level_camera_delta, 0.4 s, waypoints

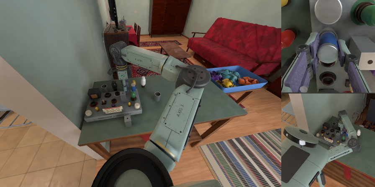R -107 426 481, 0 100 0, 18 0 -98, 29. Base. Camera 529, 0 71 70, 100 0 0

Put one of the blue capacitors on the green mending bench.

R509420503500500500492 B500500500
